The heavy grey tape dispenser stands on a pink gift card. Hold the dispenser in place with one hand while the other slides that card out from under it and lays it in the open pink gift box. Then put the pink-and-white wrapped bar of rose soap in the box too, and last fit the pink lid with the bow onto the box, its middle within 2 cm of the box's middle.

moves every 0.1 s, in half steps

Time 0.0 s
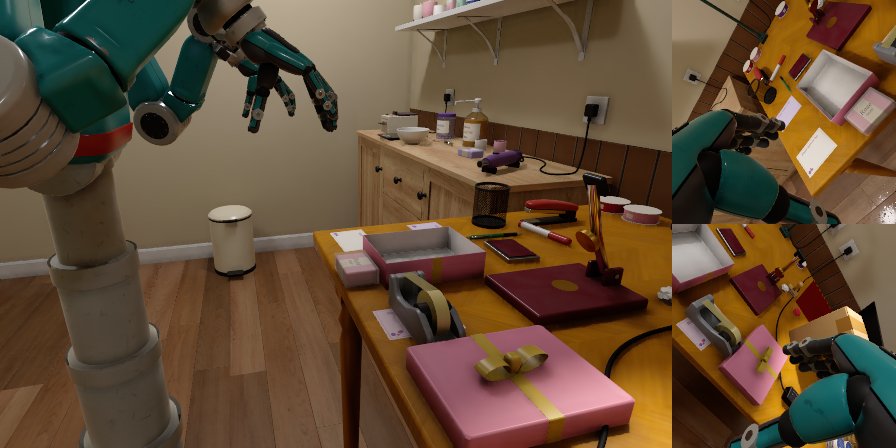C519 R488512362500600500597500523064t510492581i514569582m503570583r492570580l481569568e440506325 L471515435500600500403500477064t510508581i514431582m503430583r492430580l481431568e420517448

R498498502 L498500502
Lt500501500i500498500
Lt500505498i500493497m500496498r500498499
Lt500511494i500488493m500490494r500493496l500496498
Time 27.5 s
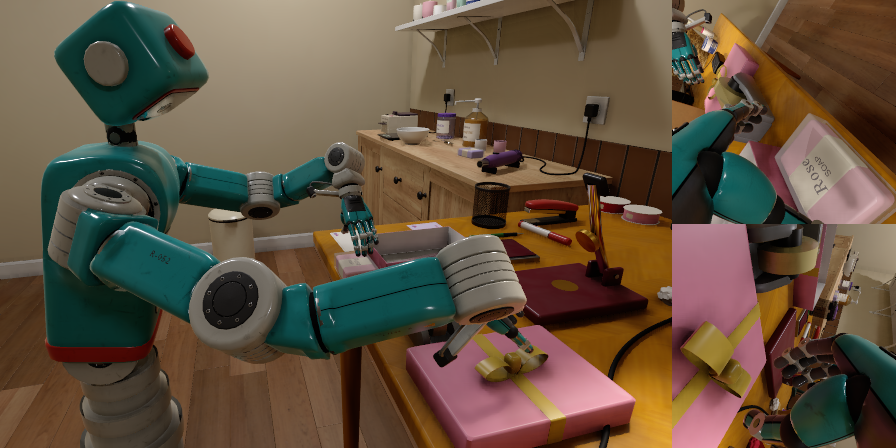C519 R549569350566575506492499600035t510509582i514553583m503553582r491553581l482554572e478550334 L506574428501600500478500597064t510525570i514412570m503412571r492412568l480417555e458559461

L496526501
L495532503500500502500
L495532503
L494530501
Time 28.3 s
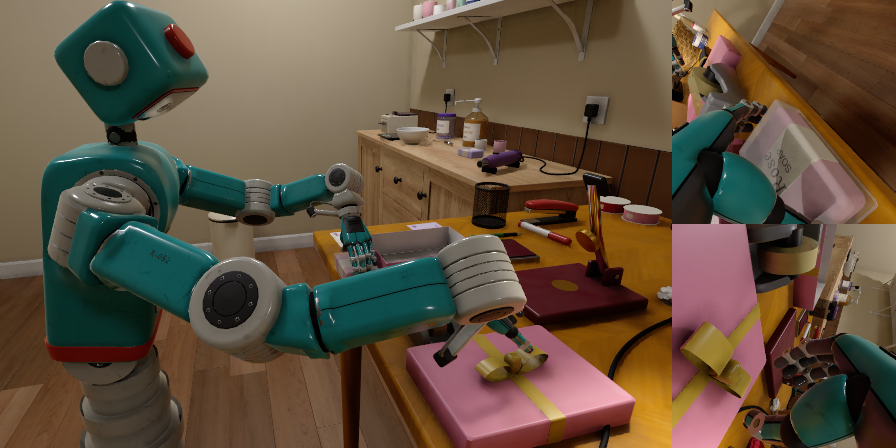C519 R549569350566575506492499600035t510509582i514553583m503553582r491553581l482554572e478550334 L506584428500600500478500597064t510525570i514412570m503412571r492412568l480417555e456563462

Lt500498502i500506504m500505504r500505504l501504505
L498498502t500496503
Li500505504l501504505
Lt500497502i500504503m500504503r500505504l501505504
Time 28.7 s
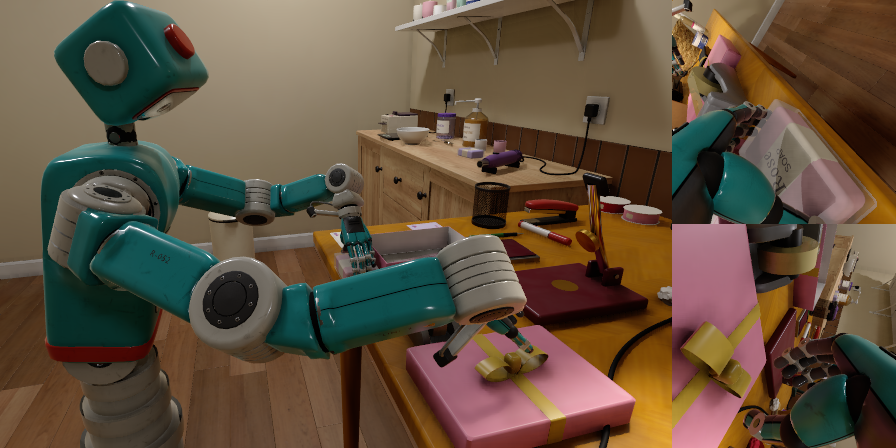C519 R549569350566575506492499600035t510509582i514553583m503553582r491553581l482554572e478550334 L506584428500600500478500597064t510521572i514418574m503417574r492417572l481421560e456563462

Lt500498502i500504503m500504503r500505503l501504504
Li500505504m500504504r500505503l500504504
Lt500498502i500499500m500504503r500505503l500505504
Lt500497503i500499499m500505503r500504503l500504503
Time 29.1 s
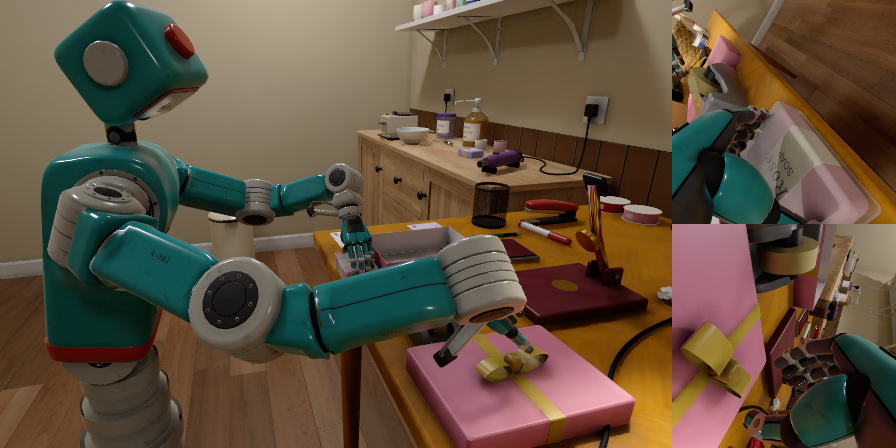C519 R549569350566575506492499600035t510509582i514553583m503553582r491553581l482554572e478550334 L506584428500600500478500597064t510519575i514419576m503422578r492422576l481427565e456563462

Lt500496503m500506503r500502502l500507505
Lt500498502r500499499
L496498501t500490504i500509504m500503500r500503501l500501500
L496490501t501478506i500516506m500507500r500505502
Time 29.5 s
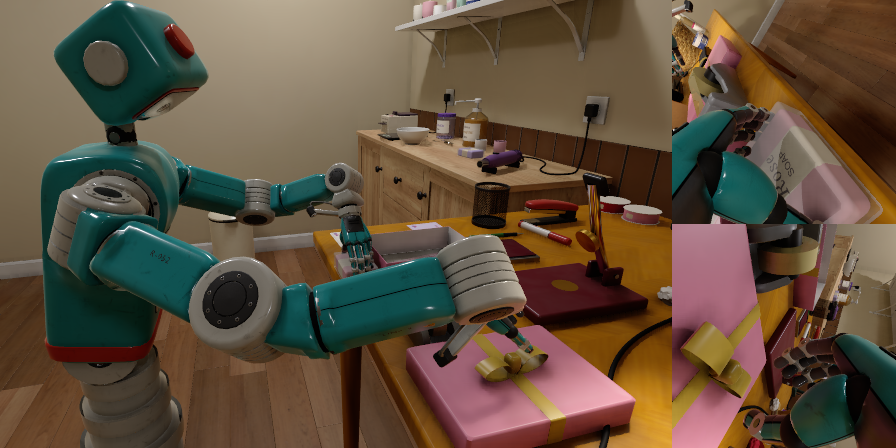C519 R549569350566575506492499600035t510509582i514553583m503553582r491553581l482554572e478550334 L506584428500600500478500597064t511517577i514422577m503423579r492423576l481432568e456562462

L496480501t502466506i500521506m500511501r500505502
L496468499t501467506i500517505m500511502r500505502
L496458499t500466505i499518505m500513502l500499500
L494442501
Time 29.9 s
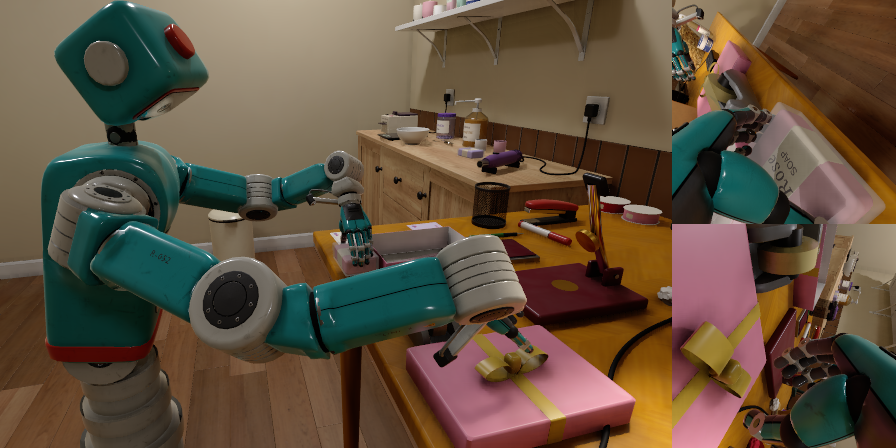C519 R549569350566575506492499600035t510509582i514553583m503553582r491553581l482554572e478550334 L506577428500600500478500597064t512515578i513424578m503424579r491424577l482431568e457560462

L494432501t498467504i500518505m500513502r501505502
L494440499
L494456499
L496476501t498468504r501506502
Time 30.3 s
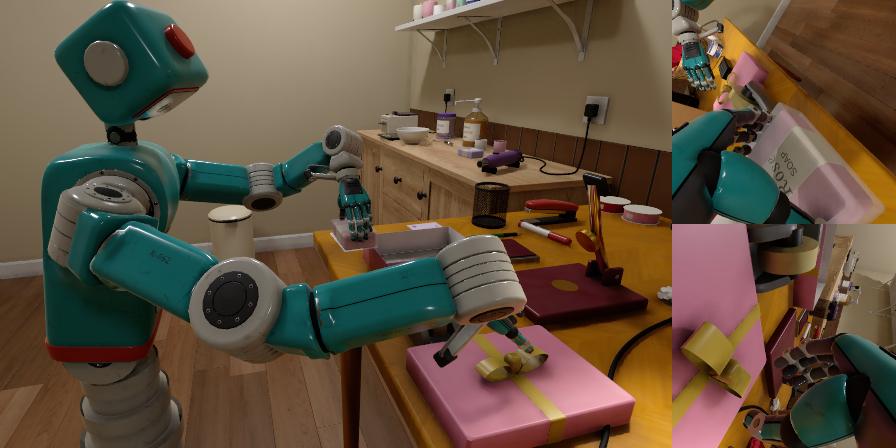C519 R549569350566575506492499600035t510509582i514553583m503553582r491553581l482554572e478550334 L505566428500600500478500597064t511515578i514424578m503424579r492424577l482431567e459554462

hold
hold
hold
L502498502498492500500t497469504m501514502
L508498503498484500500
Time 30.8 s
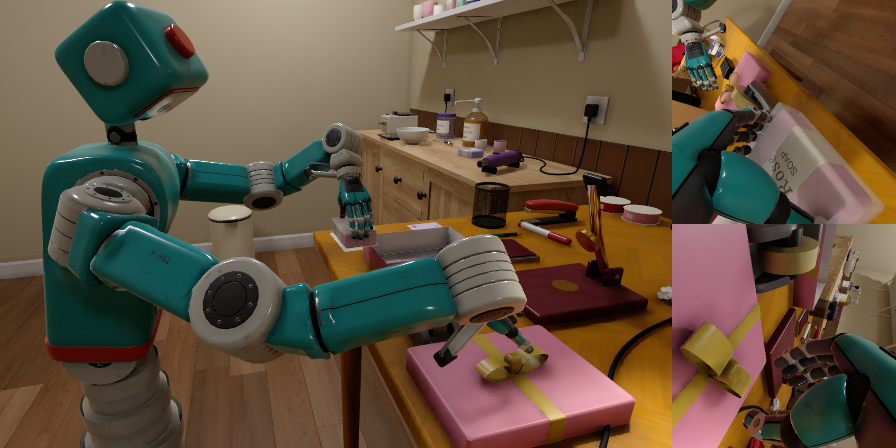C519 R549569350566575506492499600035t510509582i514553583m503553582r491553581l482554572e478550334 L506565428500600500476500597064t511514578i514424578m503424579r492424577l482431567e460554462

L515498505500474500500
L522498504500466500500
L524498504500464500500
L524496504500462500500
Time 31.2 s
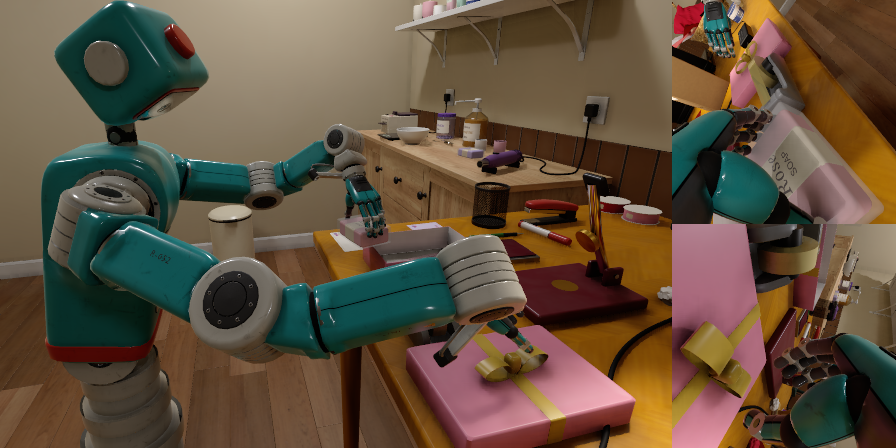C519 R549569350566575506492499600035t510509582i514553583m503553582r491553581l482554572e478550334 L510565429499600499455500589064t510514578i514424578m503424579r492424577l482431567e460553462

L523496506500462498500
L523496506500462498500t497470504m500515502r500507502
L523498506500462500500
L526498504500462500500
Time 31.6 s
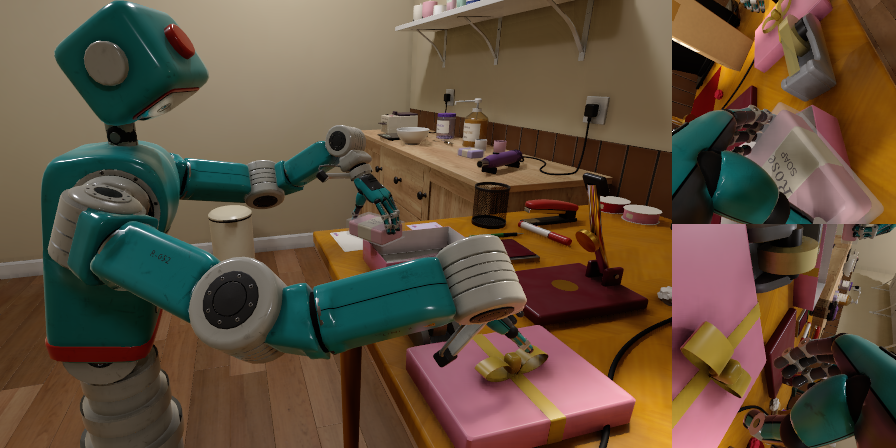C519 R549569350566575506492499600035t510509582i514553583m503553582r491553581l482554572e478550334 L516565430499600500431500573064t510514578i514424578m503424579r492424577l482431567e461552461

L526498504500462500500
L524496504500462500500
L523496506500462498500t498471505
L523498506500462498500
